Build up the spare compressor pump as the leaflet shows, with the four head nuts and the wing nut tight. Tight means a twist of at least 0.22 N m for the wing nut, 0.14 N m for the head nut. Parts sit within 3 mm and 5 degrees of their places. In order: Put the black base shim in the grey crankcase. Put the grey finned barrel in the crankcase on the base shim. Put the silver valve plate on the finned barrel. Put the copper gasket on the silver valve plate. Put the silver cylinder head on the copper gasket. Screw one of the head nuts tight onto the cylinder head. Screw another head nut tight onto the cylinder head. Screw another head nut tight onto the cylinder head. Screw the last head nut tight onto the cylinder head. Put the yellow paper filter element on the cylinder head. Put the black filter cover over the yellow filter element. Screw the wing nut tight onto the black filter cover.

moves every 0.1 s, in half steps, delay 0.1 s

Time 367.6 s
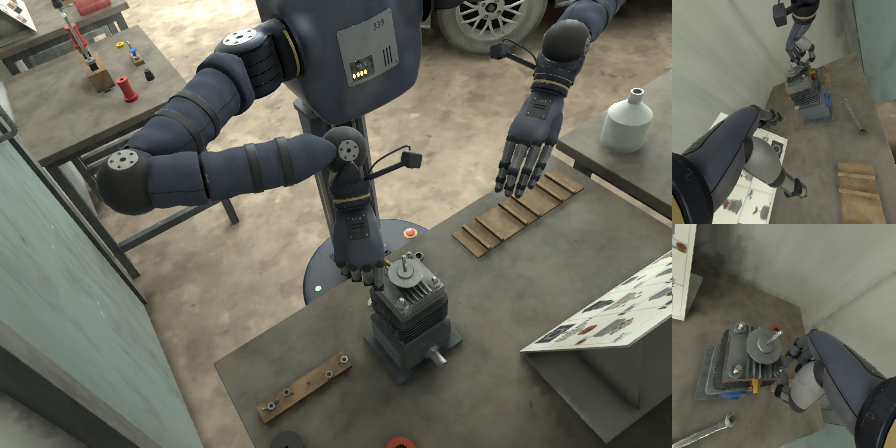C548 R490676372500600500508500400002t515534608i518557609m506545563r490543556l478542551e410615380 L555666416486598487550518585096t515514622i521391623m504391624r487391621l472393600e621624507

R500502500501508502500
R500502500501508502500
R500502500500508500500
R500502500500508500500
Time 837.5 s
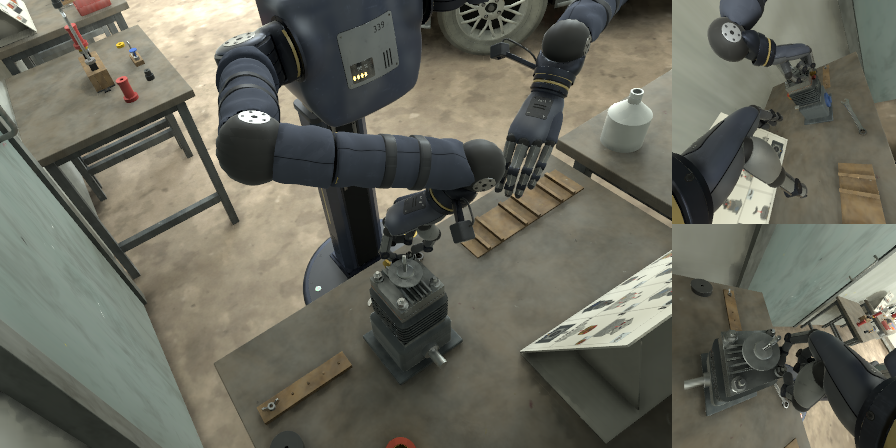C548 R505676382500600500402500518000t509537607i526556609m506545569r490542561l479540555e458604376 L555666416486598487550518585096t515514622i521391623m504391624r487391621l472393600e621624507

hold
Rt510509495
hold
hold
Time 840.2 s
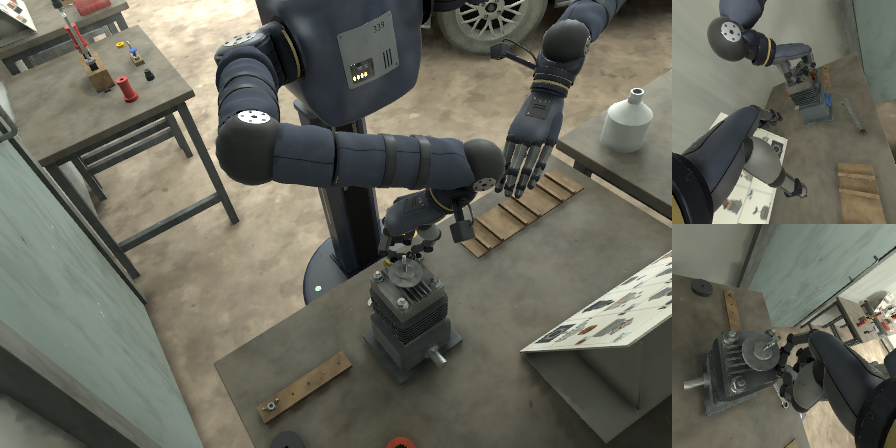C548 R505676382500600500402500518000t510536607i525557609m506545570r490542562l478540556e458604376 L555666416486598487550518585096t515514622i521391623m504391624r487391621l472393600e621624507

Rt501497499i501503499
Ri502502499
R500498500t498499500i503501500
Rt496500500i503499500
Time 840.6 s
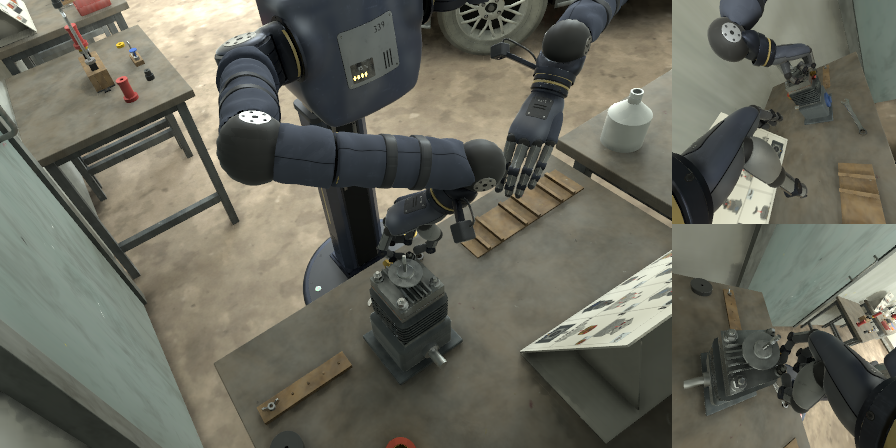C548 R505677382500600500402500518003t512534606i526560608m506545570r490542562l478540556e458604376 L555666416486598487550518585096t515514622i521391623m504391624r487391621l472393600e621624507

Rt496501500i503498500
Rt498502500i501497500
Rt502505499i497494498
Rt507510497i494490496
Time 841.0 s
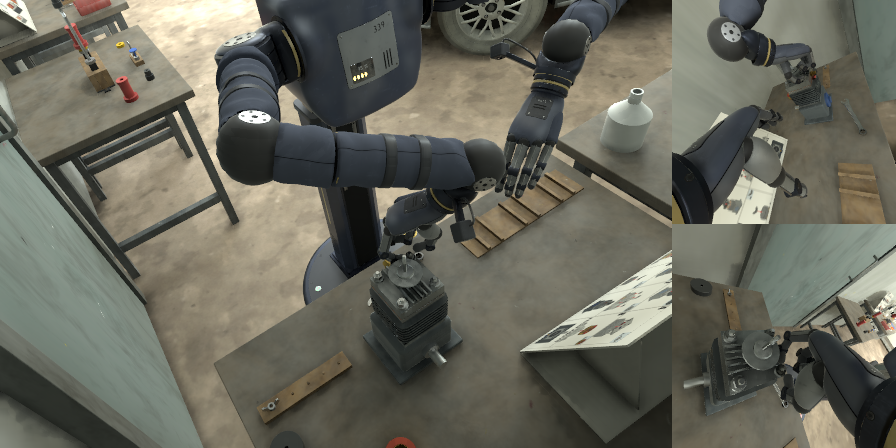C548 R505676382500600500402500518001t508535606i528557608m506545570r490542562l478540556e458604376 L555666416486598487550518585096t515514622i521391623m504391624r487391621l472393600e621624507

Rt508511496i494489495
Rt508507498i494491495
hold
hold
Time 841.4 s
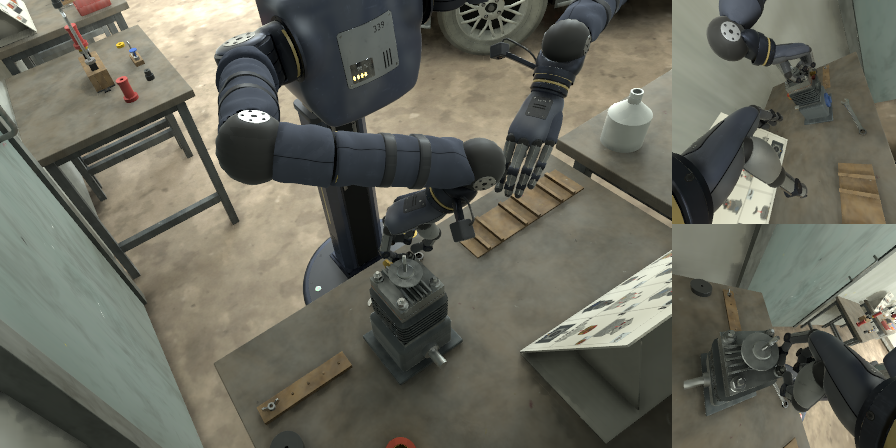C548 R505676382500600500402500518000t510538606i526556610m506545570r490542562l478540556e458604376 L555666416486598487550518585096t515514622i521391623m504391624r487391621l472393600e621624507

Ri498490494
Rt509509495
Ri498490494
Ri495490493
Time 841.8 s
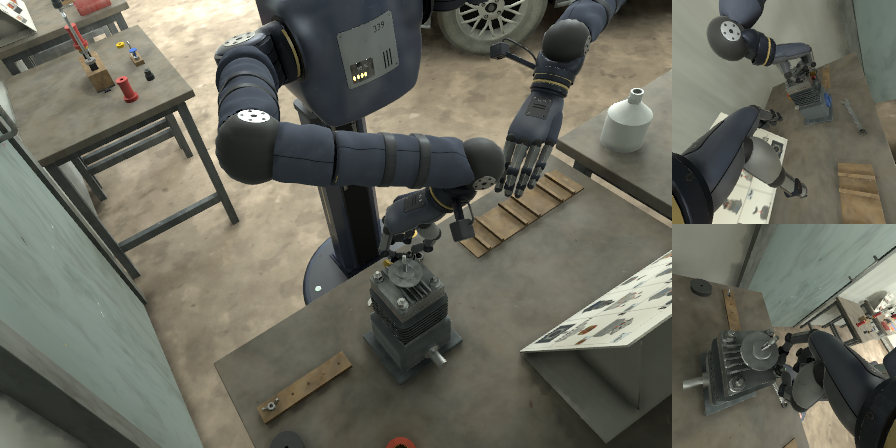C548 R505676383500600500402500518000t512536607i527556610m506545570r490542562l478540556e458604376 L555666416486598487550518585096t515514622i521391623m504391624r487391621l472393600e621624507

Rt506509495
hold
Rt504508495i496492494
Rt501502498i499498497
Rt499498499i502503499
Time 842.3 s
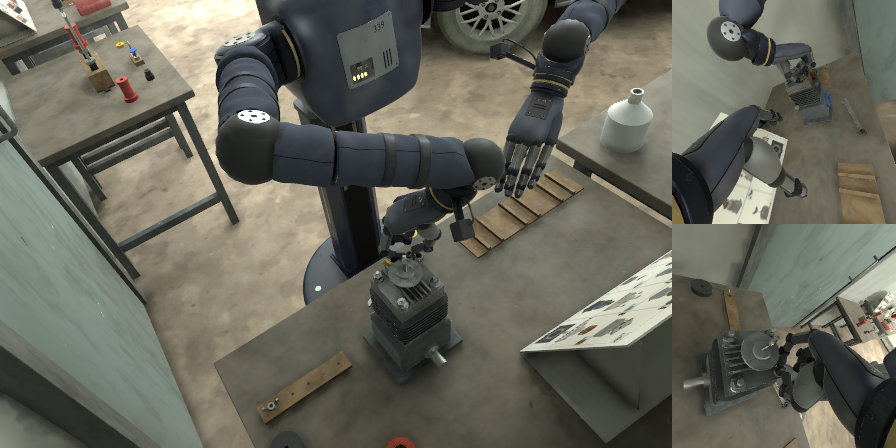C548 R505676382500600500402500518000t511536607i525557609m506545570r490542562l478540556e458604376 L555666416486598487550518585096t515514622i521391623m504391624r487391621l472393600e621624507

Rt499497499i501503499
Rt502497500i499504500
Rt505497500i496503500
Rt507498500i494502500
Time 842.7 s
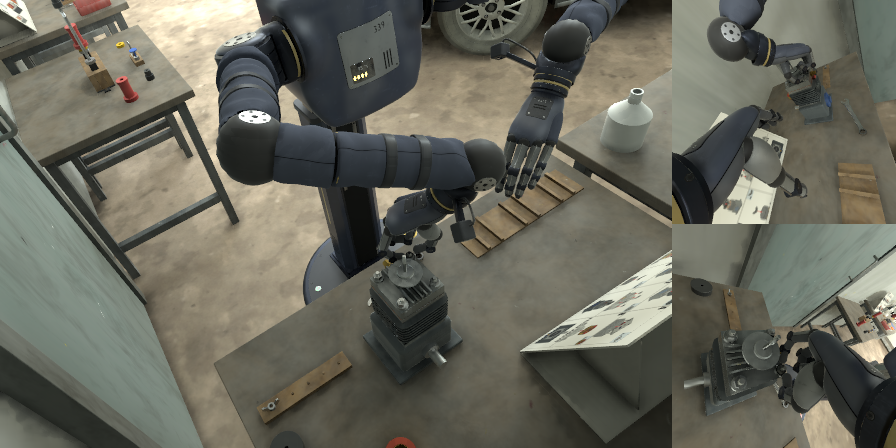C548 R505676382500600500402500518004t512534606i525560608m506545570r490542562l478540556e458604376 L555666416486598487550518585096t515514622i521391623m504391624r487391621l472393600e621624507

Rt499500500i501500500
Rt499500500i500501500m500499502r500499501l500500501
Rt501498501i497502500m500499504r500499503l500500502
Rt504497501i495502500r500499503
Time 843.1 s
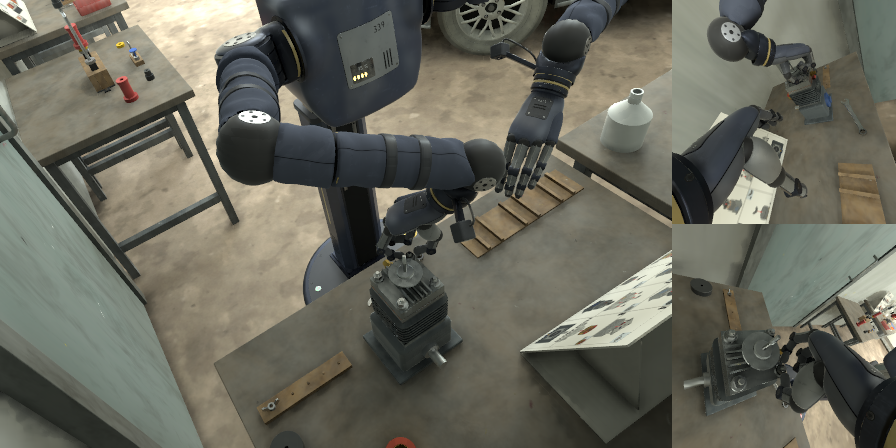C548 R505676382500600500402500518005t514533606i523562608m506544571r490541563l478540556e458604376 L555666416486598487550518585096t515514622i521391623m504391624r487391621l472393600e621624507

R498500501r500500502l500500502
R498502501t501499500i498500499r500500501l501499502
R497504499r500500501
hold
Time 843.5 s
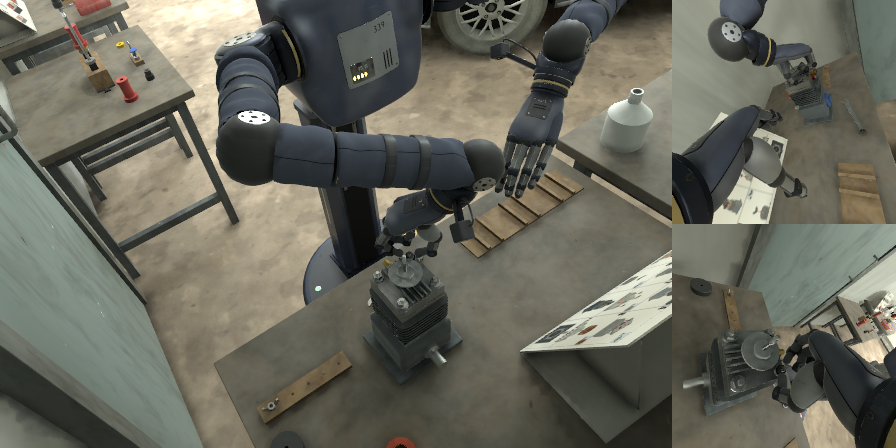C548 R505677382500600500402500518008t517530606i518563608m506544574r490540566l479539559e458604376 L555666416486598487550518585096t515514622i521391623m504391624r487391621l472393600e621624507

R498500501
hold
hold
Rt500505500i500495500
hold
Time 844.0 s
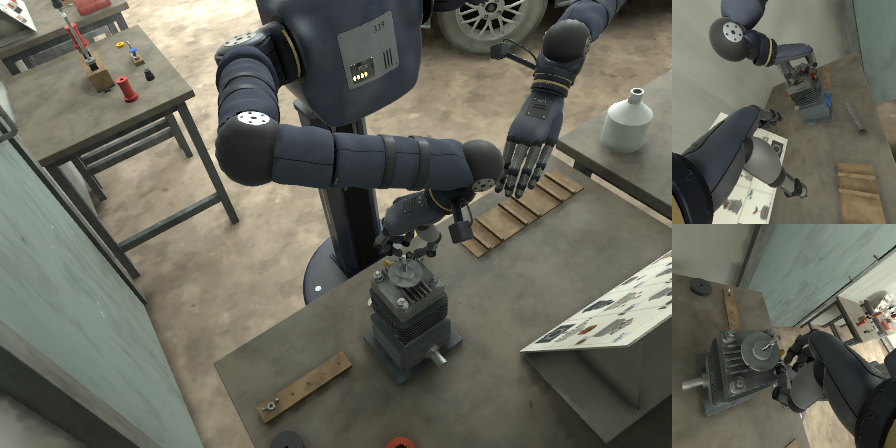C548 R505677382500600500402500518008t517530606i518563607m506544574r490540566l479539560e458604376 L555666416486598487550518585096t515514622i521391623m504391624r487391621l472393600e621624507

hold
Rt500498500i500495500
hold
Rt500500499i500499499
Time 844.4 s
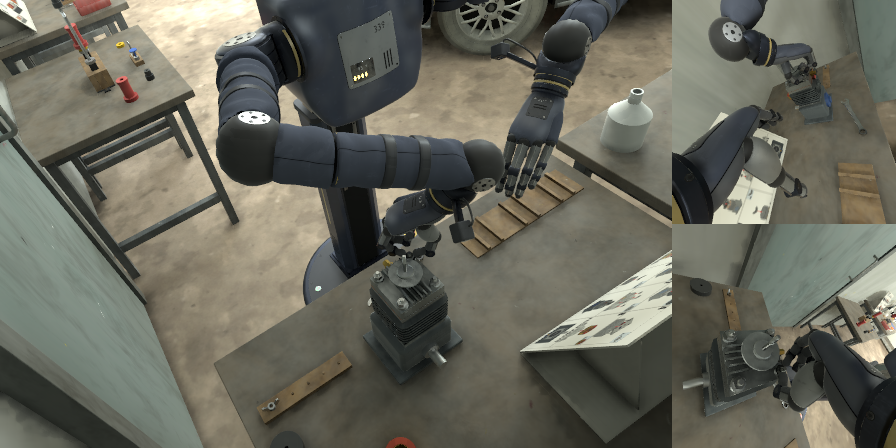C548 R505677382500600500402500518003t517532607i518558608m506544574r490540566l479539560e458604376 L555666416486598487550518585096t515514622i521391623m504391624r487391621l472393600e621624507

Rt501504498i501498498m500500499r500500499l500500499
Rm500500497r500500497l500500498
Rt501504499i501497499l500500497
Ri500495498m500500497r500500497
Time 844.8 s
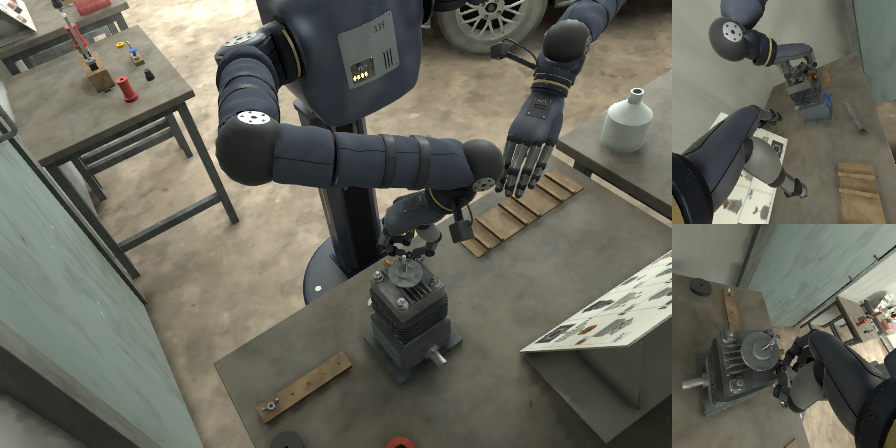C548 R505677383500600500402500518002t518533606i519558607m506544572r490540564l479539558e458604376 L555666416486598487550518585096t515514622i521391623m504391624r487391621l472393600e621624507

Rt500504498m500500497r500500497l500501498
Rt501505497i501494497m500500497l500501498
hold
Rt500506497i501493497m500500497r500501498l500501498
hold
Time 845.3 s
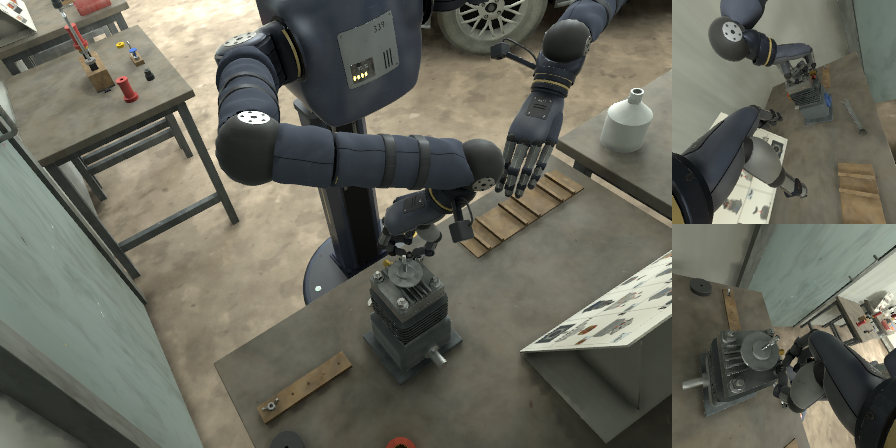C548 R505677383500600500402500518002t518533606i519557608m506544568r490540561l479540555e458604376 L555666416486598487550518585096t515514622i521391623m504391624r487391621l472393600e621624507

Rt501508496i502492496m500500497r500501498l500501498
hold
Rt501509495i502491495m500501498r500501498l500501498
hold
hold
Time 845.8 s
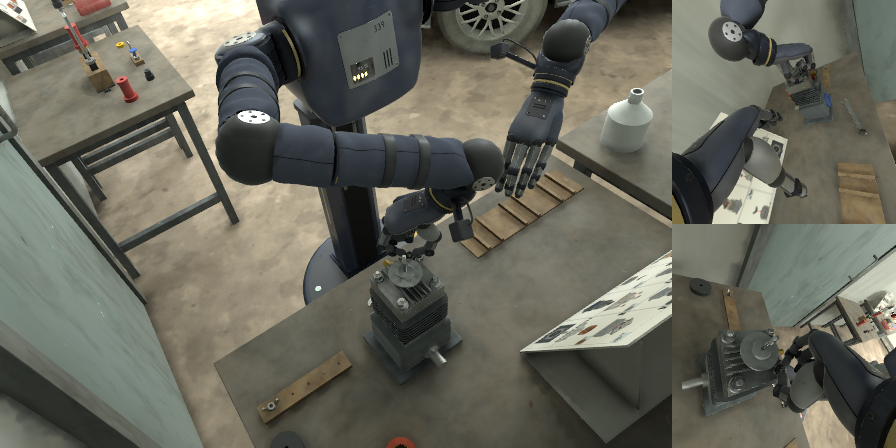C548 R505677383500600500402500518003t518533607i519557608m507545564r490542558l478542552e458604376 L555666416486598487550518585096t515514622i521391623m504391624r487391621l472393600e621624507

Rm500500499r500501498
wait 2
Rt501507497i501494497m500500501r500499501l500500501
Rt500500499i500503499m500500502r500499502
Rt500498500i501505500m500500503r500499503l500499502
Rt497498500i503504500m500500503r500500503l501499502
Rt494499501i506501501m500500503
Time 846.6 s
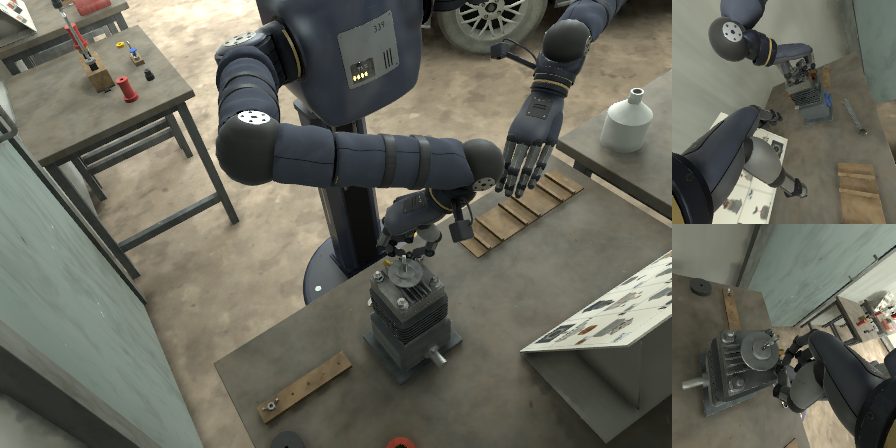C548 R505677383500600500402500518004t518533606i520560607m507545565r490542558l478542552e458604376 L555666416486598487550518585096t515514622i521391623m504391624r487391621l472393600e621624507

Rt492501500i508498500r500500502l500500502
Rt493502500i505496500
R500500500t498504499i501494499m500500501l500500501
Rt504509498i496491497r500500501
